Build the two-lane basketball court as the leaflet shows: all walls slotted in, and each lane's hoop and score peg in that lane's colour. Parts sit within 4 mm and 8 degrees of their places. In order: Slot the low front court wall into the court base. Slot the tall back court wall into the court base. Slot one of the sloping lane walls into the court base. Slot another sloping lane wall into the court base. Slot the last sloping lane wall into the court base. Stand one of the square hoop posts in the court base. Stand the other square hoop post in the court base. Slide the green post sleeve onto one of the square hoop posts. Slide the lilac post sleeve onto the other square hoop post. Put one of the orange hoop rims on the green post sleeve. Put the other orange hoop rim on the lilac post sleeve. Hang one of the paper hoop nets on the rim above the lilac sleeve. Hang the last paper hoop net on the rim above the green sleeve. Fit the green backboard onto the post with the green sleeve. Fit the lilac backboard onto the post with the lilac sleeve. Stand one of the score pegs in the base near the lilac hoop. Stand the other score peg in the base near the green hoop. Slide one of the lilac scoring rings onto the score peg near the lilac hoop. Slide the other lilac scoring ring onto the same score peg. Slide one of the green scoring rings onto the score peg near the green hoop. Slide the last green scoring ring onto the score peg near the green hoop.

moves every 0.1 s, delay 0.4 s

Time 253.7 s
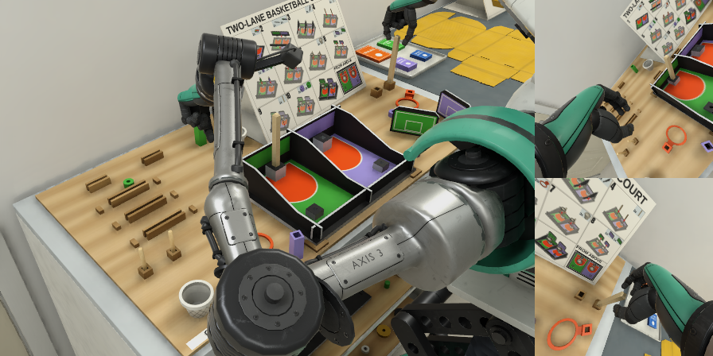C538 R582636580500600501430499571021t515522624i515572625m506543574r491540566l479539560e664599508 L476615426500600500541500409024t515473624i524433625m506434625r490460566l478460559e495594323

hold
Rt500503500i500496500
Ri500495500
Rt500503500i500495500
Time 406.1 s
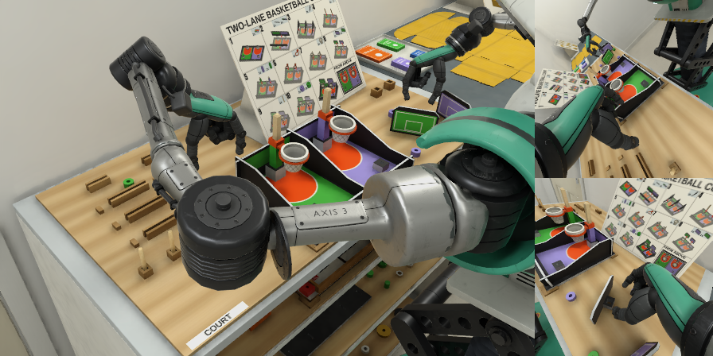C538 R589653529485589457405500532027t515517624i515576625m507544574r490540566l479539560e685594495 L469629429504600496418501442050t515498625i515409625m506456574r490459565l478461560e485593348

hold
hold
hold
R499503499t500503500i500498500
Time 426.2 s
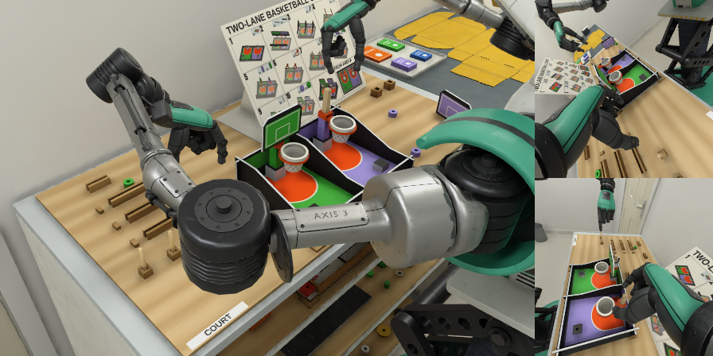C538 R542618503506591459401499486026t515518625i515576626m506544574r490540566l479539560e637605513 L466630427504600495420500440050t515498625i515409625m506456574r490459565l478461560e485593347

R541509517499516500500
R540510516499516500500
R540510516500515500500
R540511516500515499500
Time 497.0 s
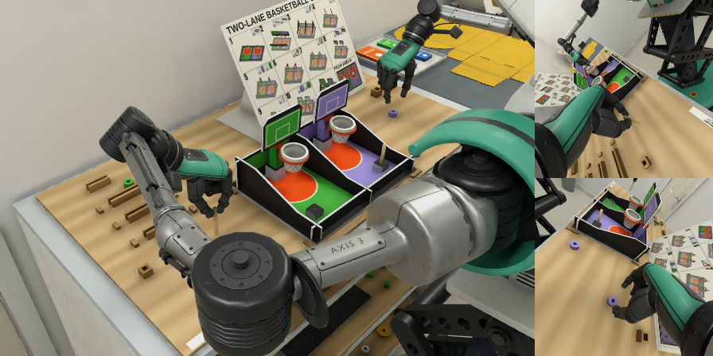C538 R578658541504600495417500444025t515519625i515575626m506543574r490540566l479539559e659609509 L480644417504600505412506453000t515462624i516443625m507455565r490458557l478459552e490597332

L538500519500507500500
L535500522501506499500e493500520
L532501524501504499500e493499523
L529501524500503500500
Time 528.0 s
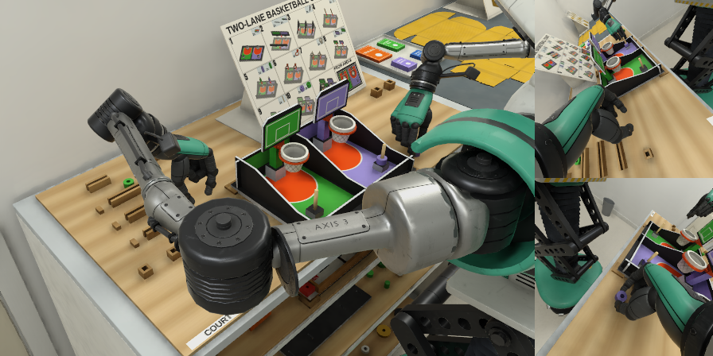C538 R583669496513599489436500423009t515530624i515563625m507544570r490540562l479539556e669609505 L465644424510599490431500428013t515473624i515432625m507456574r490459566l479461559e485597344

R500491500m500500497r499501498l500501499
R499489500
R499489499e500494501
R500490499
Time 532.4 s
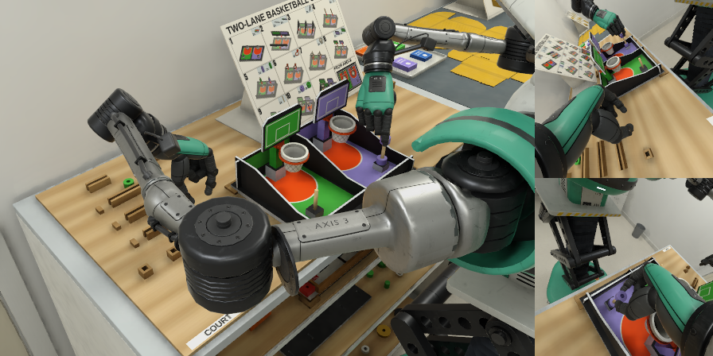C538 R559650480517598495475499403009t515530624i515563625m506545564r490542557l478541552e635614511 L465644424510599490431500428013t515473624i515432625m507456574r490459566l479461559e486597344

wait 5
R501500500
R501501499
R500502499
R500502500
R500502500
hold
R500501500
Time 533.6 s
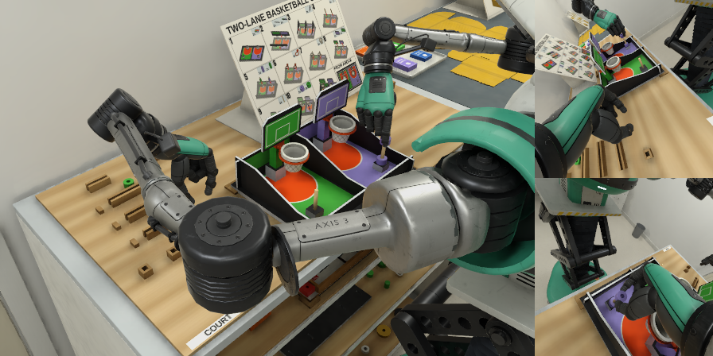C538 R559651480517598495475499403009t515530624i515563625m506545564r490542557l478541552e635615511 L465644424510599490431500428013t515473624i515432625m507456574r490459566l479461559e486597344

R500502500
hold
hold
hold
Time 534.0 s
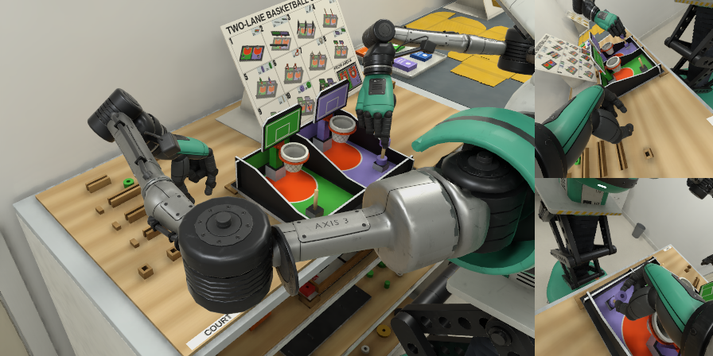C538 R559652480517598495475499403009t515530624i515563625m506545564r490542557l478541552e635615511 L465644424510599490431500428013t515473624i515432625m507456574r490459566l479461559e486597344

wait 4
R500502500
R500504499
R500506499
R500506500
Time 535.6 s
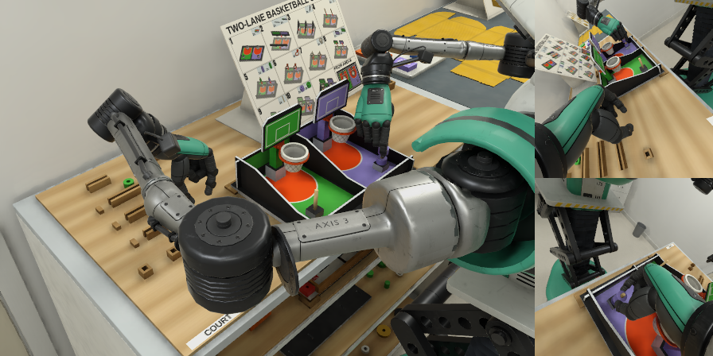C538 R559658480517598495475499403009t515530624i515563625m506545564r490542557l478541552e636617511 L465644424510599490431500428013t515473624i515432625m507456574r490459566l479461559e486597344

R501502499
hold
hold
R500500500
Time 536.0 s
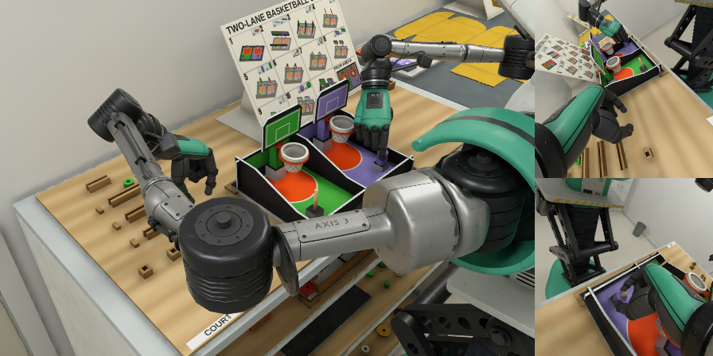C538 R559660480517598495475499403009t515530624i515563625m506545564r490542557l478541552e636618510 L465644424510599490431500428013t515473624i515432625m507456574r490459566l479461559e486597344

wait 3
Rt500503499i500497499
Rt501500500i500499500
Rt500499500i500501500
Rt500499500i500502500
Rt500498500i500502500
Rt500497500i500503500
R500500500t500496500i500504500m500500501r500500501l500499501
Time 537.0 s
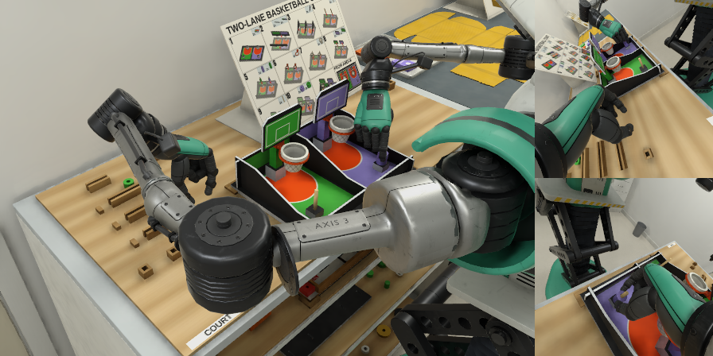C538 R559660480517598495475499403011t515529624i515564625m506545564r490542557l478541552e636618510 L465644424510599490431500428013t515473624i515432625m507456574r490459566l479461559e486597344

Ri500504500m500499505r500500502l500499504
Rt500497500m500500504r500498506
Rm500500504r500499505l500500503
Rr500500504
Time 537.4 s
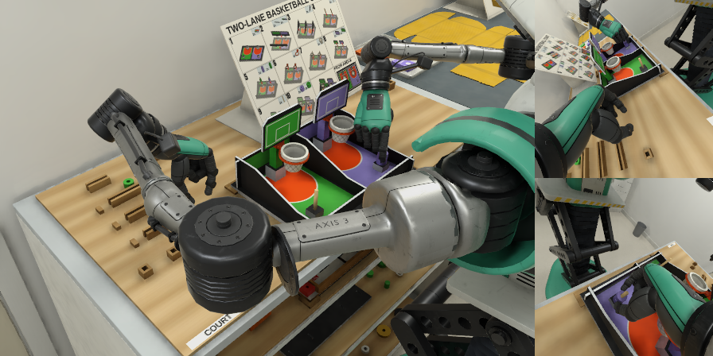C538 R559660480517598495475499403016t515525624i515568625m506545565r490542558l478541553e636618510 L465644424510599490431500428013t515473624i515432625m507456574r490459566l479461559e486597344

R500499500m500500502r500500502l500500502
Rm500500502r500500502
Rm500500502
Rm500500502r500500502l501500501
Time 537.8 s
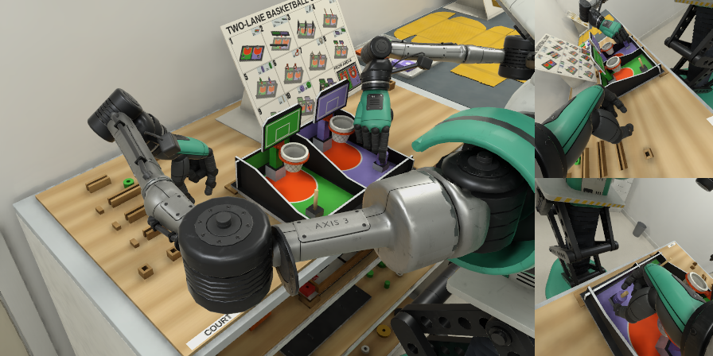C538 R559660480517598495475499403019t515523624i515571625m506544570r490541563l478541556e636618510 L465644424510599490431500428013t515473624i515432625m507456574r490459566l479461559e486597344

Rm500500502
Rm500500502l501499501
R501497500t500497500i500503500
R500493500m500500502
R500488500l500499501
R500483500
R500481500
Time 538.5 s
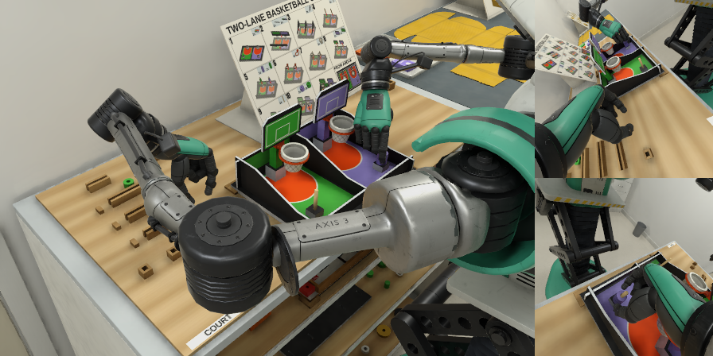C538 R559660480517598495475499403020t515522624i515571625m506544573r490541566l479540559e636618510 L465644424510599490431500428013t515473624i515432625m507456574r490459566l479461559e486597344

R501480500
R505482503500502500500e505490503
R512485508500504500500
R522490516500508499500
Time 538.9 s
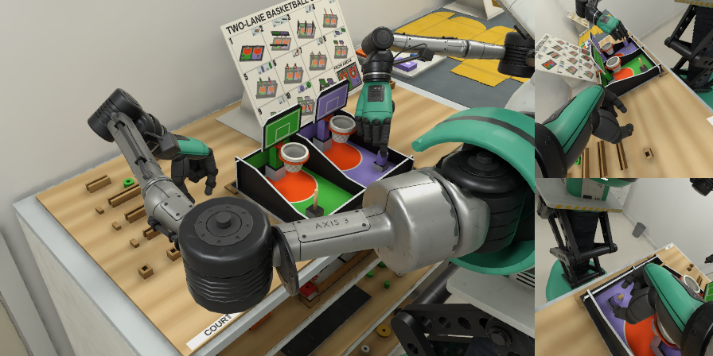C538 R559653480517598495475499403023t515520624i515574625m506544575r490541566l479539560e636616511 L465644424510599490431500428013t515473624i515432625m507456574r490459566l479461559e486597344

R531496522500511499500
R537502526500513499500
R539505527500512499500
R539507526500511500500
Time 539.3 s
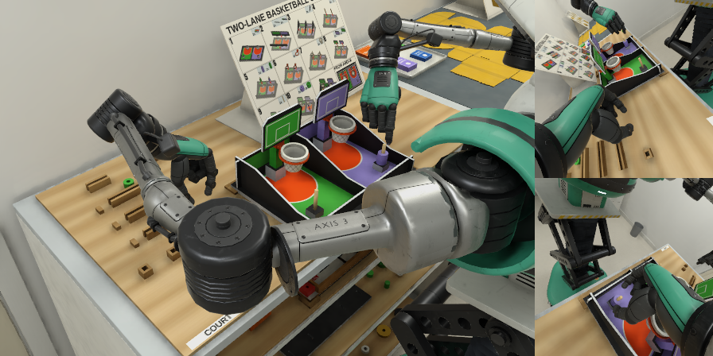C538 R566647485517598494466500406024t515520624i515574625m506544575r490541566l479539560e642612512 L465644424510599490431500428013t515473624i515432625m507456574r490459566l479461559e486597344

R539510525500511500500
R539511525500510499500
R539512525500509499500
R538513525500509500500
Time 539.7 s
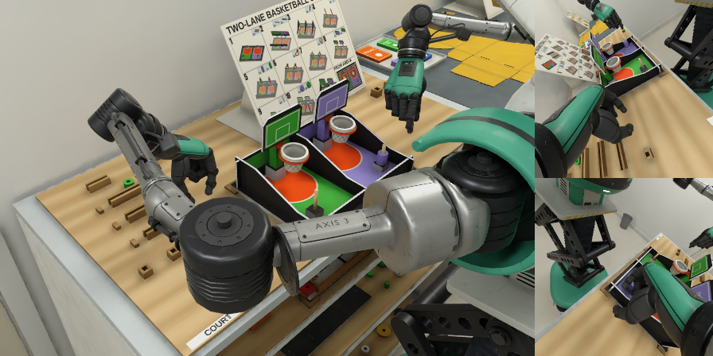C538 R580649495516598491452500412024t515520624i515574625m506544575r490541566l479539560e662608508 L465644424510599490431500428013t515473624i515432625m507456574r490459566l479461559e486597344

R538513525500509500500
R536514523500509500500
R533515522500508500500
R526516517500505499500
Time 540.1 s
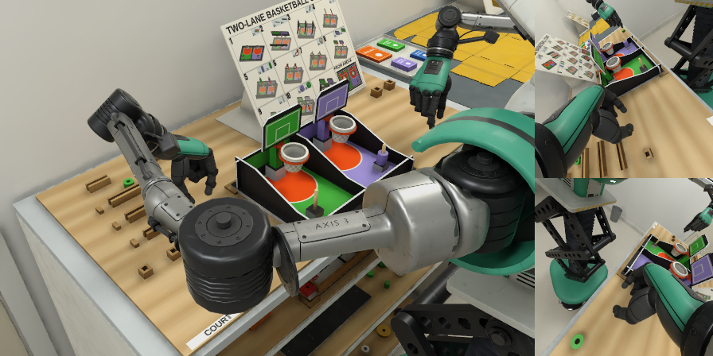C538 R597654506515598489440500420024t515520624i515574625m506544575r490541566l479539560e677600501 L465644424510599490431500428013t515473624i515432625m507456574r490459566l479461559e486597344

R516517511
R508516507
R504514504
R503512502
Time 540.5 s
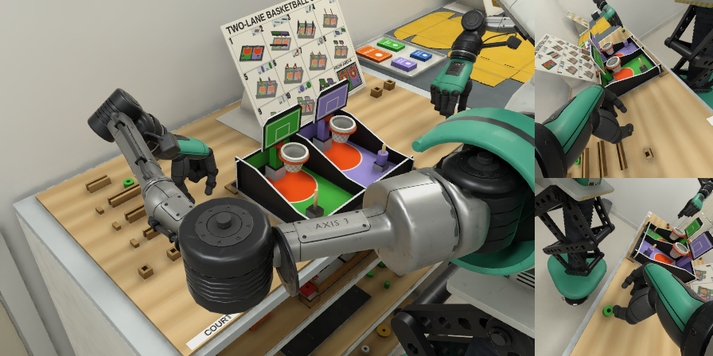C538 R611661515513598487431500428024t515520624i515574625m506544575r490541566l479539560e684595496 L465644424510599490431500428013t515473624i515432625m507456574r490459566l479461559e486597344

R501509501
R500507500
R500505499
R500503500
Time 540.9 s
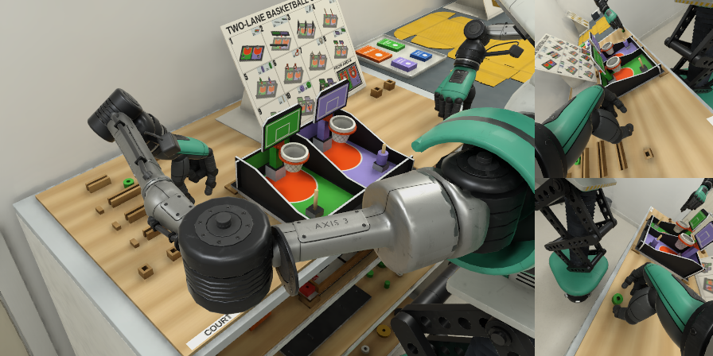C538 R613667517514598487431500428024t515520624i515574625m506544575r490541566l479539560e684596496 L465644424510599490431500428013t515473624i515432625m507456574r490459566l479461559e486597344

R500501500
hold
hold
hold
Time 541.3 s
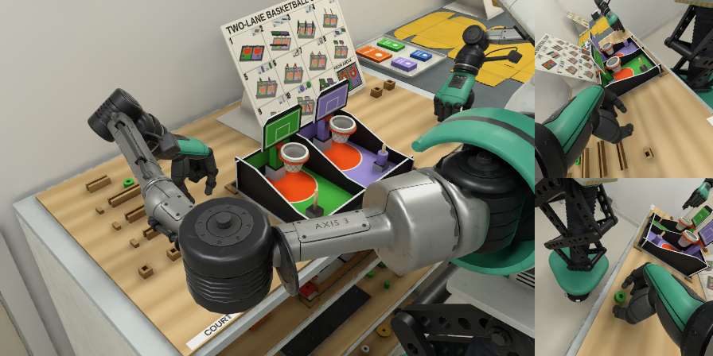C538 R613669517514598487431500428024t515520624i515574625m506544575r490541566l479539560e683597497 L465644424510599490431500428013t515473624i515432625m507456574r490459566l479461559e486597344

hold
hold
R500500499
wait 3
Rt500505500i499495500
Ri500490500
Ri500496500
Rt500503500i500495500
Rt500503500i500497500
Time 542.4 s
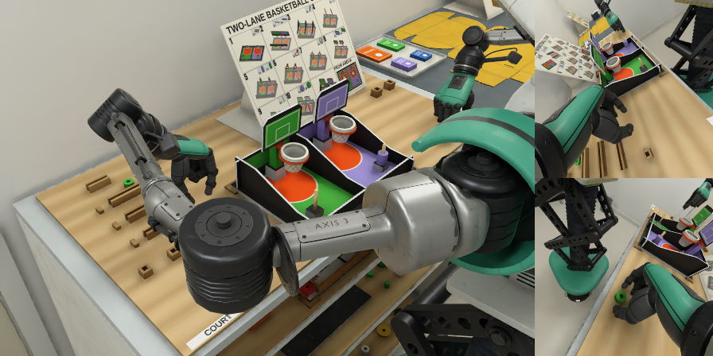C538 R613670517514598487431500428020t515522624i515571625m506544575r490541566l479539560e683597497 L465644424510599490431500428013t515473624i515432625m507456574r490459566l479461559e486597344

Rt500503500
Rt500503500
Ri500496499m500500499r500500499l500500499
Rt501506499i501492498m500500497r500500497l501501498
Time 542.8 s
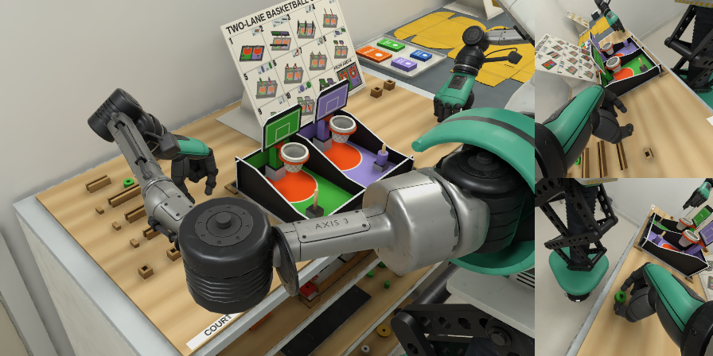C538 R613670517514598487431500428014t515526624i515565625m506544575r490541566l479539560e683597497 L465644424510599490431500428013t515473624i515432625m507456574r490459566l479461559e486597344

Rl501500497
Rt501507498m500500497r500500497l501501497
Rt500507498m500500497r500500497
Rm500500497r500500497l500500498
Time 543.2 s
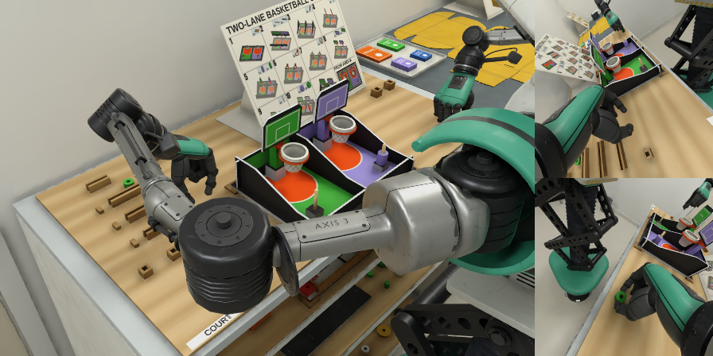C538 R613670517514598487431500428010t515528624i515562625m506544573r490541565l479539558e683597497 L465644424510599490431500428013t515473624i515432625m507456574r490459566l479461559e486597344

Rm500500497r500500497l500500498
hold
Rm500500497r500501497l500501498
hold
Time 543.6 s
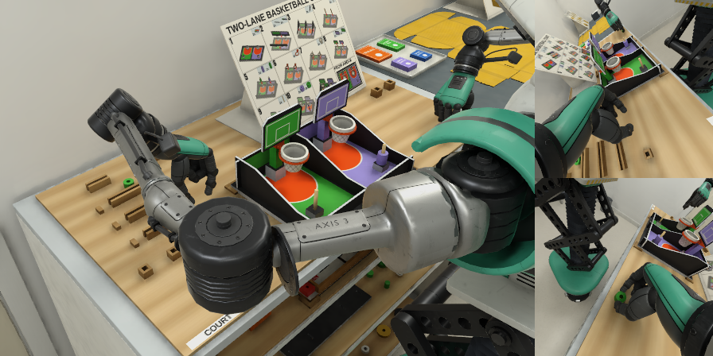C538 R613670517514598487431500428010t515529624i516562625m506544569r490540561l479540555e683597497 L465644424510599490431500428013t515473624i515432625m507456574r490459566l479461559e486597344

hold
R500499500m500500498r500501499l500501499
R500498500
R500496499
R500496499
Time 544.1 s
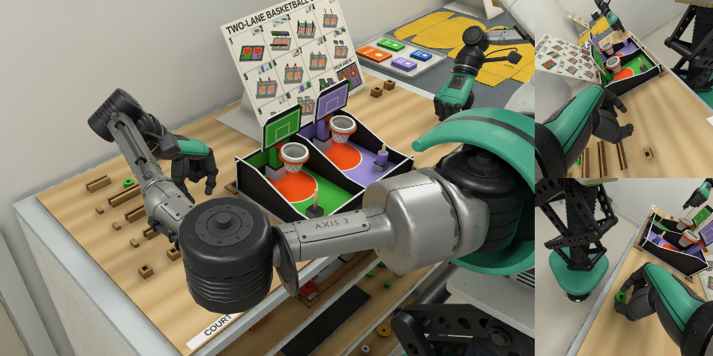C538 R613670517514598487431500428010t515529624i516562625m507544566r490541558l479541553e683597497 L465644424510599490431500428013t515473624i515432625m507456574r490459566l479461559e486597344

R500496500
R500494500
R499491500
R498489499
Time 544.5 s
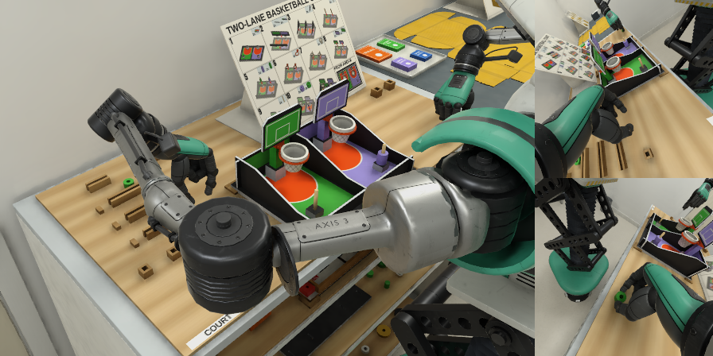C538 R613668516514598487431500428010t515529624i516562625m507544564r490542558l478541552e683596496 L465644424510599490431500428013t515473624i515432625m507456574r490459566l479461559e486597344

R498488499
R498490500
R499492500
R499495499
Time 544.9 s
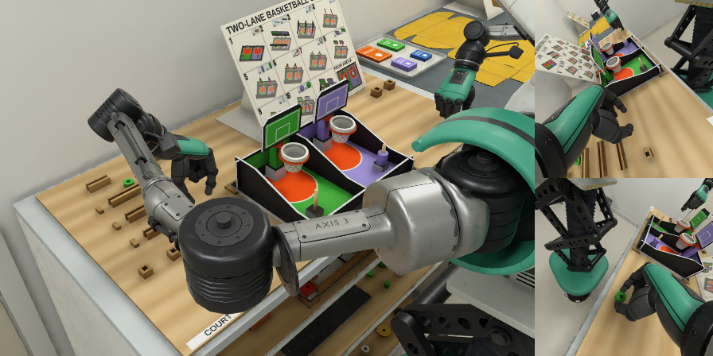C538 R612664516514598487431500428010t515529624i516562625m507544564r490542558l478541552e684596496 L465644424510599490431500428013t515473624i515432625m507456574r490459566l479461559e486597344

hold
R500500500
hold
hold
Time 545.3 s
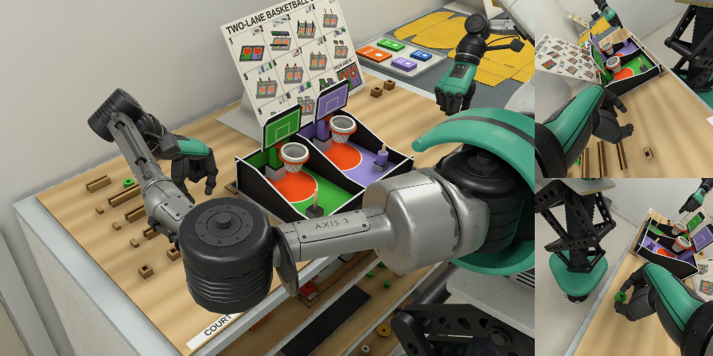C538 R612661516514598487431500428010t515529624i516562625m507544564r490542558l478541552e684595496 L465644424510599490431500428013t515473624i515432625m507456574r490459566l479461559e486597344

hold
R493496494
R484491488500499500500
R476485482500498500500
R471482477500498500500
R469481475500498500500
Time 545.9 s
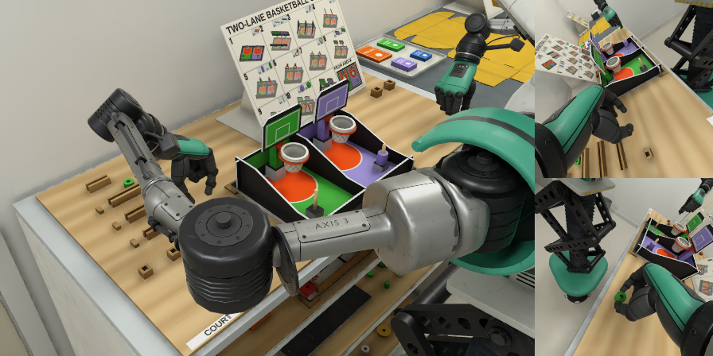C538 R610661515514598487431500427010t515529624i516562625m507544564r490542558l478541552e684595496 L465644424510599490431500428013t515473624i515432625m507456574r490459566l479461559e486597344

R469480475500498500500
R468481474500498500500
R467482473500498500500e480508513
R466484472500498501500
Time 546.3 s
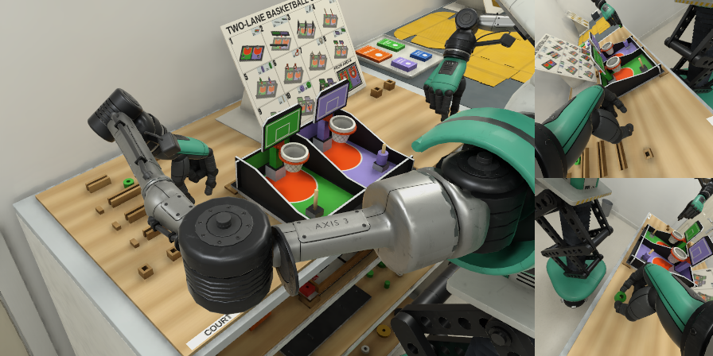C538 R598653505515598488434501425010t515529624i516562625m507544564r490542558l478541552e680598499 L465644424510599490431500428013t515473624i515432625m507456574r490459566l479461559e486597344

R464486471500497501500
R463491469499497500500
R462495469500497500500
R462498467500497501500
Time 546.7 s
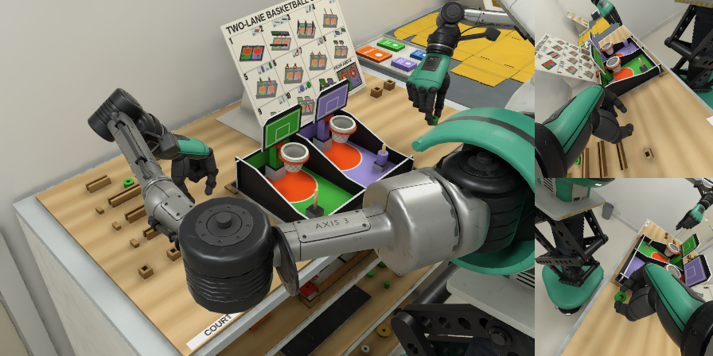C538 R583646493515598489436501423010t515529624i516562625m507544564r490542558l478541552e672602504 L465644424510599490431500428013t515473624i515432625m507456574r490459566l479461559e486597344

R461499466500497501500e458511510
R461500466
R461500466500498500500
R461500466500497501500
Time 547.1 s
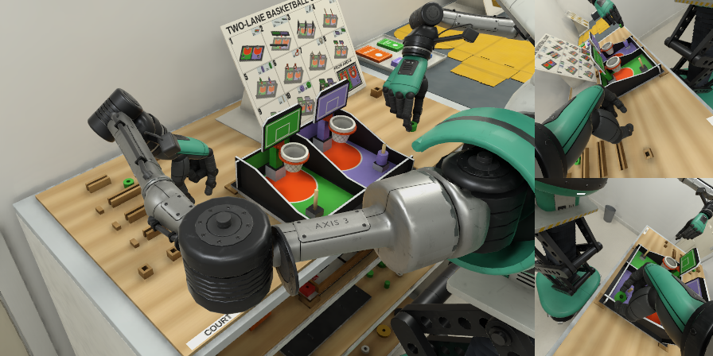C538 R569644481516598489440501420009t515529624i516562625m507544564r490542558l478541552e656609510 L465644424510599490431500428013t515473624i515432625m507456574r490459566l479461559e486597344

R461500467500497501500
R461500467500497501500e451503495
R461500466500497501500e452500492
R462500467500497501500e453500489
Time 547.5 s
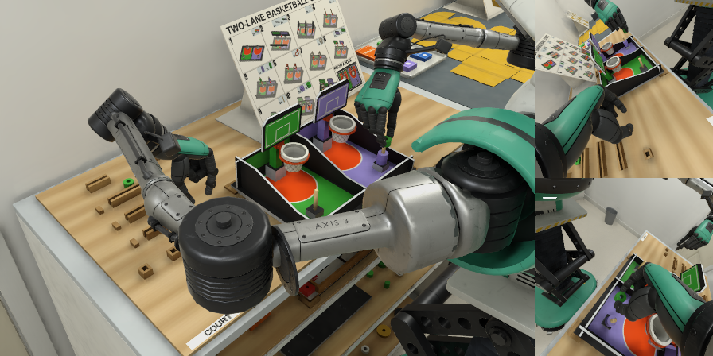C538 R550644465516598490443501418009t515529624i516562625m507544564r490542558l478541552e635613512 L465644424510599490431500428013t515473624i515432625m507456574r490459566l479461559e486597344

R463501470500498501500e457500486
R467502476500498501500
R471504482
R476506487500499501500
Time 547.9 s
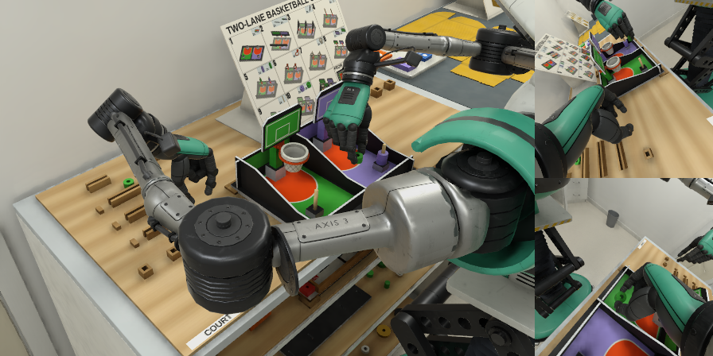C538 R534644450517598491447501415009t515529624i516562625m507544564r490542558l478541552e614614508 L465644424510599490431500428013t515473624i515432625m507456574r490459566l479461559e486597344

R481507490
R488507493
R493506495t500505499i501495499
R496504497t500503500i500497500m500500501r500500501l501499501
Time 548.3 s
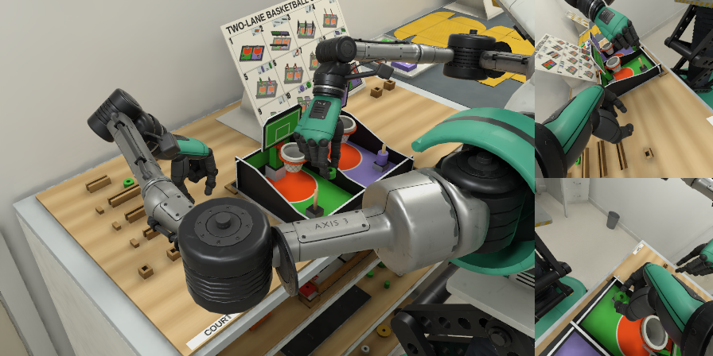C538 R523646443517598491449501414009t515529624i516562625m507544564r490542558l478541552e600614502 L465644424510599490431500428013t515473624i515432625m507456574r490459566l479461559e486597344

R498502498m500500502
R499501499i500496499m500500503r500500502l500499502
Rt500505499i501494499
hold
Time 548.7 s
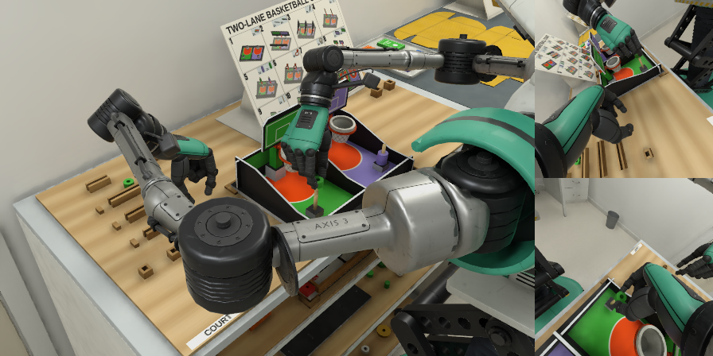C538 R519648441517598491449501414010t515529624i516563625m507544565r490542558l478541552e596615499 L465644424510599490431500428013t515473624i515432625m507456574r490459566l479461559e486597344

R501500500t500504499i501496499m500500501r500499501l501500501
Rt500503499i500497499m500500502r500499502l501500502
Rm500500503
Rt500502500r500500502l500499502
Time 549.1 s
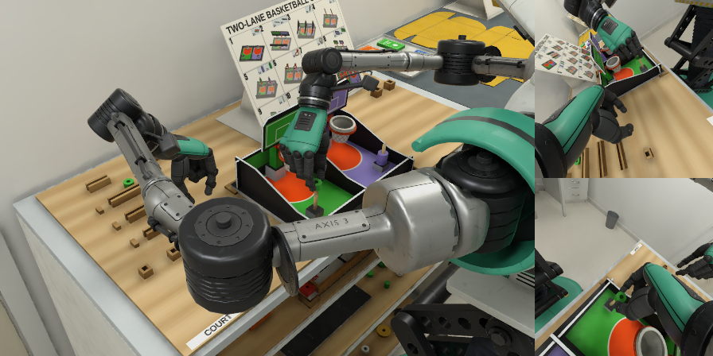C538 R518649440516598491449501414010t515528624i516562626m507544567r490542560l478540554e596616499 L465644424510599490431500428013t515473624i515432625m507456574r490459566l479461559e486597344

Ri500498500m500500502r500500502
Rm500500502
Rr500500502l500500501
hold
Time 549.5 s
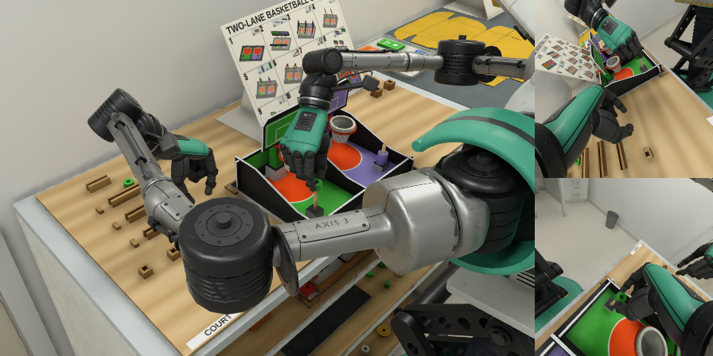C538 R519649440516598491449501414010t515528624i515562626m507544570r490541562l479540556e596616499 L465644424510599490431500428013t515473624i515432625m507456574r490459566l479461559e486597344

Rt500502500m499500501l500500501
R501501500
R501502500
R501503500m500500501
Rl500500501
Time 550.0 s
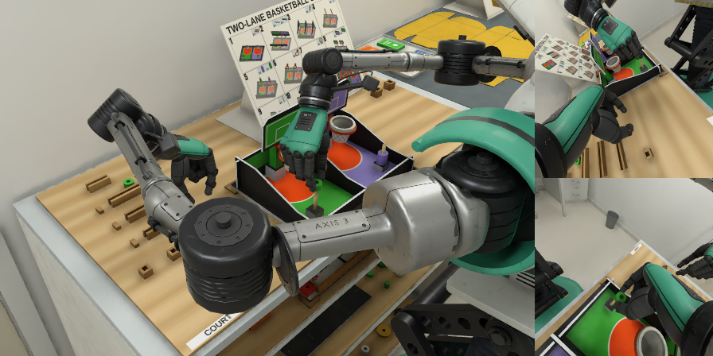C538 R519649440516598491449501414010t515528625i515563626m507544572r490541564l479539558e596616499 L465644424510599490431500428013t515473624i515432625m507456574r490459566l479461559e486597344

hold
hold
hold
hold
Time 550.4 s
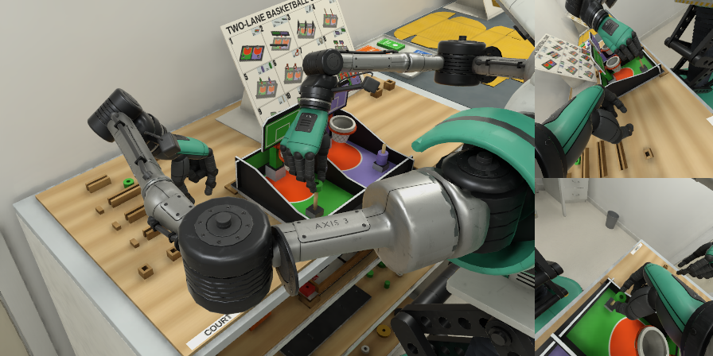C538 R519650440516598491449501414010t515528625i515563626m506544573r490541564l479539558e597616499 L465644424510599490431500428013t515473624i515432625m507456574r490459566l479461559e486597344

hold
R501500499
R501501499
R500502500
R500502500
R500502500
R500502500
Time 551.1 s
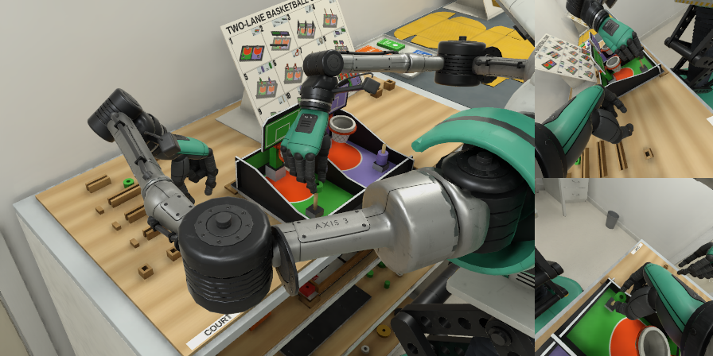C538 R519650440516598491449501414010t515528625i515563626m506544573r490541564l478539559e597616499 L465644424510599490431500428013t515473624i515432625m507456574r490459566l479461559e486597344

R500502500
hold
hold
R501500500
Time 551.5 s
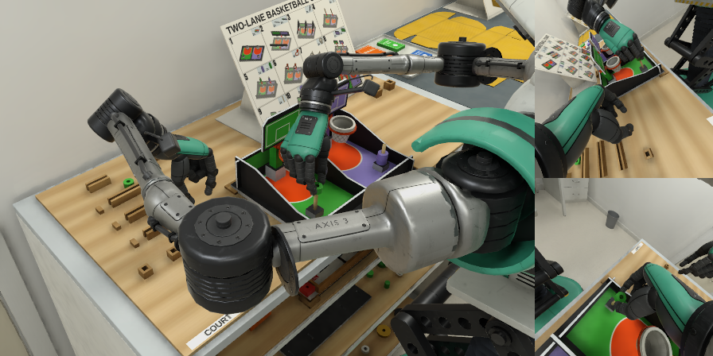C538 R519651440516598491449501414010t515528625i515563626m506544573r490541564l478539559e597617499 L465644424510599490431500428013t515473624i515432625m507456574r490459566l479461559e486597344

hold
hold
hold
hold
R500501500
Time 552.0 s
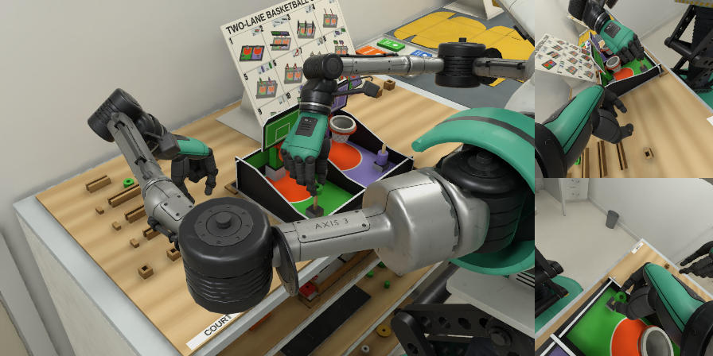C538 R519652440516598491449501414010t515528625i515563626m506544573r490541564l478539559e597617499 L465644424510599490431500428013t515473624i515432625m507456574r490459566l479461559e486597344

R500503500
R500506500
R500507500
R500507500
R500507500
R500507500
R500507500
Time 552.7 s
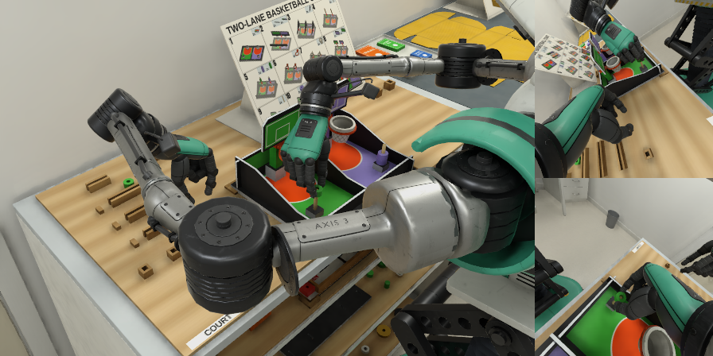C538 R519654440516598491449501414010t515528625i515563626m506544573r490541564l478539559e597618499 L465644424510599490431500428013t515473624i515432625m507456574r490459566l479461559e486597344

R500507500
R500507500
R500507500e500500500
R500508500
